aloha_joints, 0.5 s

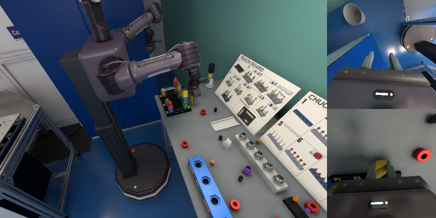R joints 100 6 -125 83 -58 14 -14, 494 -20 25, -1 0 -100, 4 -100 0, 27. L joints 115 3 106 108 65 18 -48, 323 534 142, -1 0 -100, -43 -90 0, 46. Torso joints 792. Base. Camera 180 -795 707, 10 74 -66, 97 -22 -11
[1.999, 0.058, 1.857, 1.890, 1.138, 0.317, -0.833, 0.41, 1.742, 0.111, -2.174, 1.451, -1.007, 0.238, -0.250, 0.24, 0.792, 0.000, 0.000, 0.000]

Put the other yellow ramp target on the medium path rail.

[1.999, 0.058, 1.857, 1.890, 1.138, 0.316, -0.833, 0.41, 1.894, 0.164, -2.081, 1.540, -1.125, 0.335, -0.237, 0.00, 0.792, 0.000, 0.000, 0.000]
